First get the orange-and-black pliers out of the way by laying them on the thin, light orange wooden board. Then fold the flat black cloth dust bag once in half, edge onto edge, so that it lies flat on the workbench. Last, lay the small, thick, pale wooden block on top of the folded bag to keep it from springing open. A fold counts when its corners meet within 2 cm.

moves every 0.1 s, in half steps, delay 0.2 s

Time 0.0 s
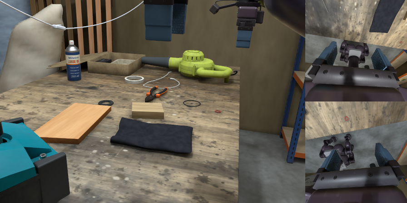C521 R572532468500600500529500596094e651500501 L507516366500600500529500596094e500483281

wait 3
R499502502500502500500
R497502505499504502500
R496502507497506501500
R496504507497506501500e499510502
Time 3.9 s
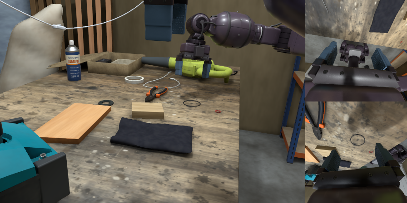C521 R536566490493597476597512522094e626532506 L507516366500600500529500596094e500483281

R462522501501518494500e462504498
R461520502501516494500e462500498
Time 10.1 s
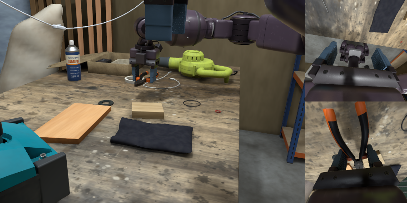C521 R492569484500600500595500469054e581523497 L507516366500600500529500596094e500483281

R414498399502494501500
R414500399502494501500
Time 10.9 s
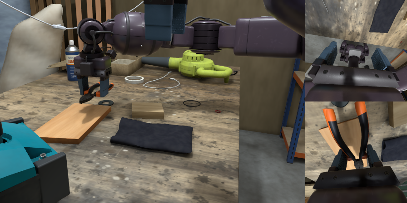C521 R456568443501600500597499476054e542527465 L507516366500600500529500596094e500483281

R471546466
R488552488
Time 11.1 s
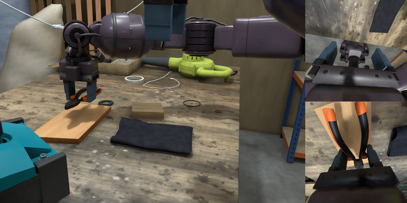C521 R451569437500600500597500477054e536527454 L507516366500600500529500596094e500483281

R497542498
R499522502
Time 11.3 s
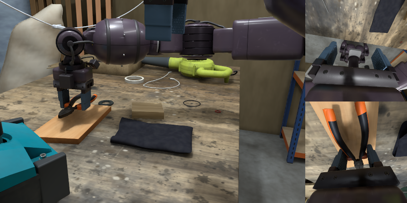C521 R447575432500600500598500478054e533528447 L507516366500600500529500596094e500483281

hold
hold
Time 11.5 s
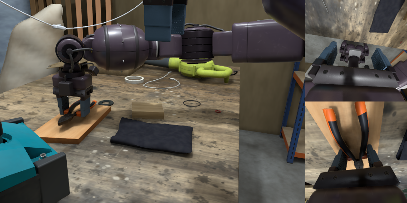C521 R447579432500600500598500478054e533530446 L507516366500600500529500596094e500483281

R502500501
hold
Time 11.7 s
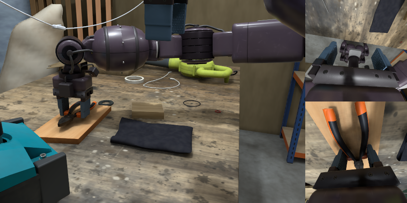C521 R447579432500600500598500478054e533531445 L507516366500600500529500596094e500483281

R500498500
hold
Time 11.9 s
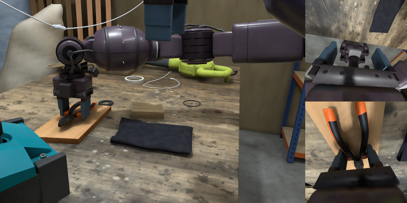C521 R447579432500600500598500478053e533531445 L507516366500600500529500596094e500483281

R500502500
R500508500
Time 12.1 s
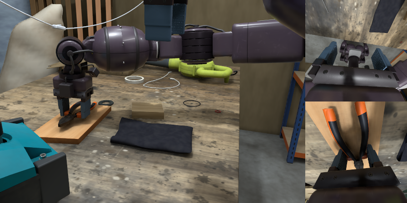C521 R447579432500600500598500478053e533531446 L507516366500600500529500596094e500483281

R500510500
R500508500
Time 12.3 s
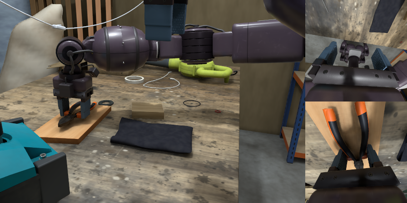C521 R447579432500600500598500478053e533531445 L507516366500600500529500596094e500483281

R500508500
R500510500
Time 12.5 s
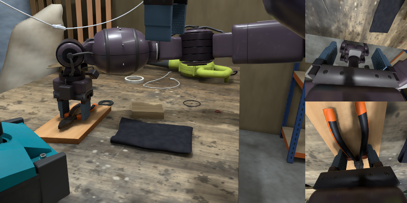C521 R447581432500600500598500478053e533532445 L507516366500600500529500596094e500483281

R500510500
R500498500
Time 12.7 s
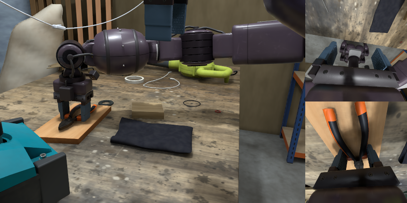C521 R447582432500600500598500478053e533532445 L507516366500600500529500596094e500483281

hold
hold
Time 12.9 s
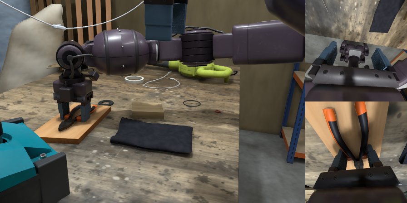C521 R447582432500600500598500478054e532532444 L507516366500600500529500596094e500483281

hold
hold
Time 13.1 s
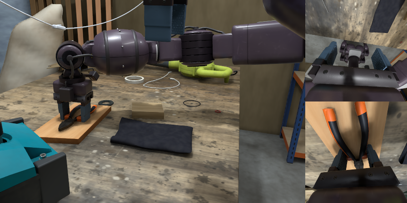C521 R447582432500600500598500478054e532532445 L507516366500600500529500596094e500483281

hold
R500500500500500500521
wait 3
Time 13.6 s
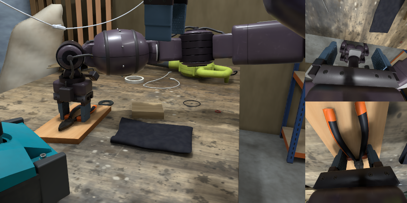C521 R447582432500600500598500478054e532532445 L507516366500600500529500596094e500483281

hold
hold
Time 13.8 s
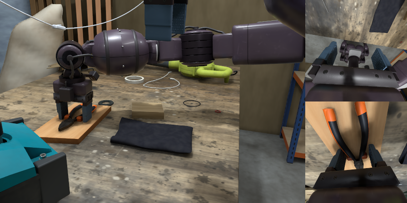C521 R447582432500600500598500478070e532532445 L507516366500600500529500596094e500483281

hold
hold
R508480498
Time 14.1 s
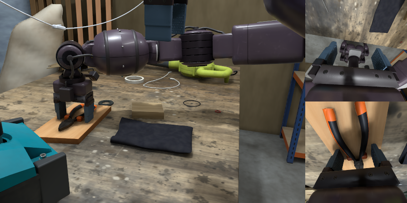C521 R447582432500600500598500478075e532532445 L507516366500600500529500596094e500483281

R516458496500500500475
R536442491
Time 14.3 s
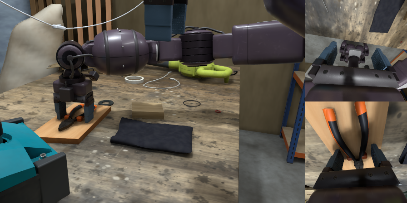C521 R447582432500600500598500478075e533532445 L507516366500600500529500596094e500483281

R560442482499500502500
R579460477501500503500
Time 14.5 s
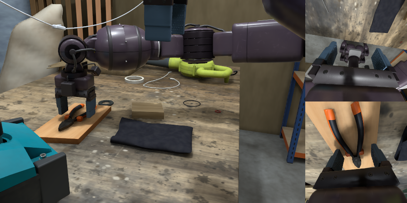C521 R449577431499600500598501478075e534531448 L507516366500600500529500596094e500483281

R592480476501500503500
R600494469501502503500
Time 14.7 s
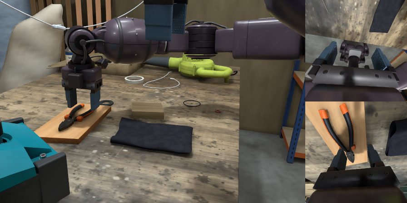C521 R456571429498600500598502478051e537529456 L507516366500600500529500596094e500483281

R610498468
R617500465499502502500
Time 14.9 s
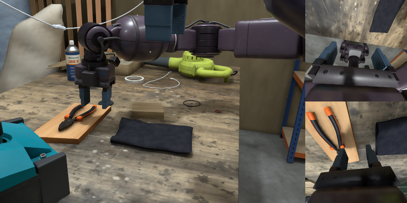C521 R465570426497600501597503478050e542529464 L507516366500600500529500596094e500483281

R618500466501500503500
R617500465501500503500
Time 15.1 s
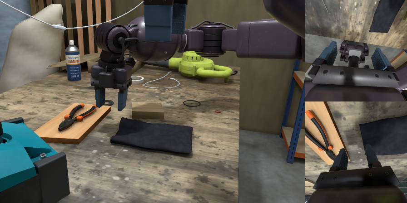C521 R477570423496600501597505477050e548530471 L507516366500600500529500596094e500483281

R617500465501502503500
R617504465499502502500
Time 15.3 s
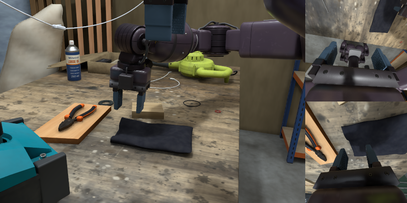C521 R489569419494600502597507477050e553531477 L507516366500600500529500596094e500483281

R617508465499502502500
R608518467501500503500
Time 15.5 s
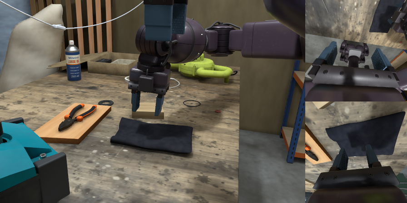C521 R501569416492600502597508476050e557531481 L507516366500600500529500596094e500483281

R594530472
R571536479500500500500
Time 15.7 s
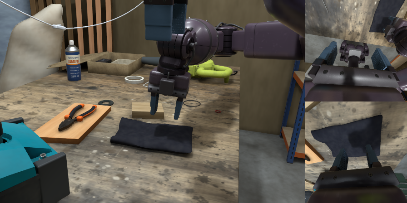C521 R510570413491600502597509476050e561532484 L507516366500600500529500596094e500483281

R546534486
R524522491
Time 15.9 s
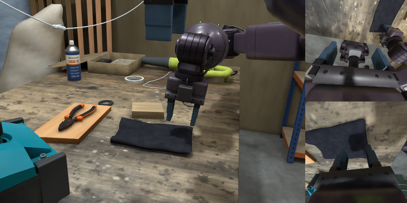C521 R522574410490599503597511476050e564534486 L507516366500600500529500596094e500483281

R510510495
hold
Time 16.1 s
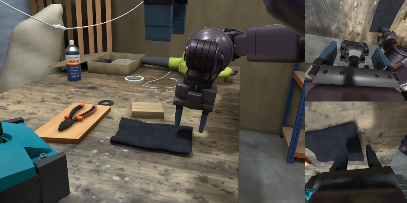C521 R526577408490599503597511476050e565536487 L507516366500600500529500596094e500483281

hold
hold
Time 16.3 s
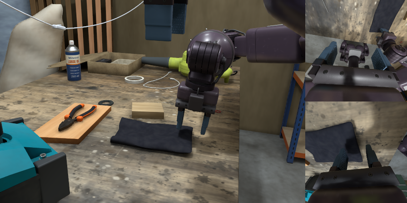C521 R526578408490599503597510476050e565537486 L507516366500600500529500596094e500483281

R498514499e500500500
R497528498
R497534498
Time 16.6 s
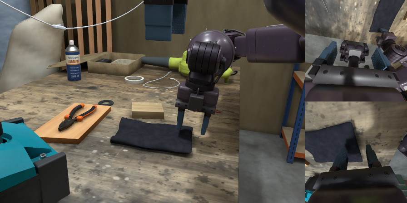C521 R526578408490599503597510476050e565537486 L507516366500600500529500596094e500483281

R499532497
R499528497
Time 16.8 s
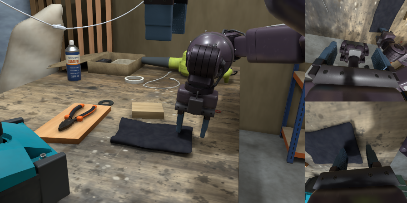C521 R526580408490599503597510476050e565538486 L507516366500600500529500596094e500483281

R501524498
R500516500
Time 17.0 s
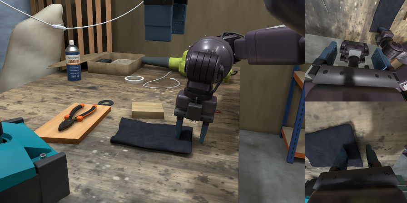C521 R526583408490599503597510476050e565540486 L507516366500600500529500596094e500483281

hold
hold
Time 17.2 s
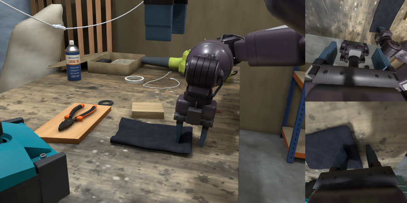C521 R526586407490599503597510476049e565541486 L507516366500600500529500596094e500483281

hold
R500506500
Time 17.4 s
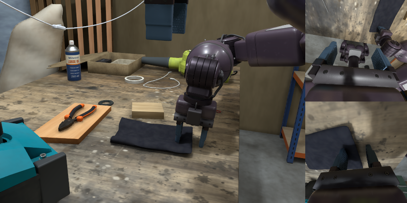C521 R526586407490599503597510476049e565541485 L507516366500600500529500596094e500483281

hold
R500504500
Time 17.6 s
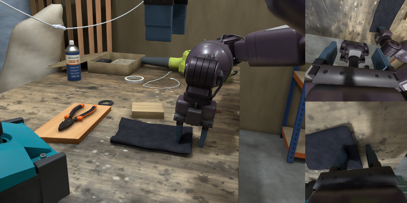C521 R526586407491600503597510476049e565541485 L507516366500600500529500596094e500483281

R499504502499500502491
R496504502
R491504504499502502480
R486504503
R484504504499500502476
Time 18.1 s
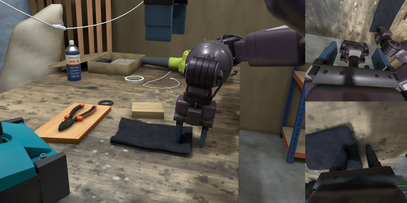C521 R526586407491600503597509476050e565541486 L507516366500600500529500596094e500483281

R484502504
R486500503499500502490
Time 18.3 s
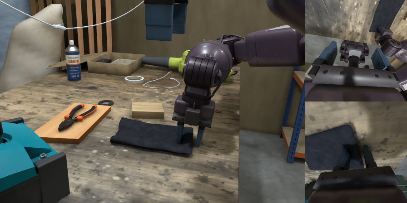C521 R525587408491600502596509475031e565541485 L507516366500600500529500596094e500483281

R486502503
R489502503502500501494
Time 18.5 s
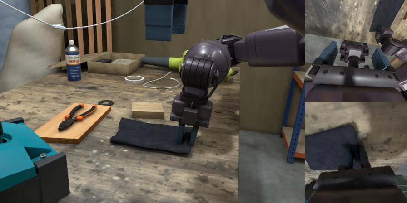C521 R523587408491600502597509476021e565541485 L507516366500600500529500596094e500483281

R492504502502500501494
R496504500500500500494
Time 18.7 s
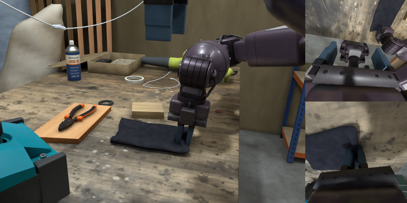C521 R522587409490600502596510475012e565541485 L507516366500600500529500596094e500483281

R499504502498500499494
R500506500500500500494
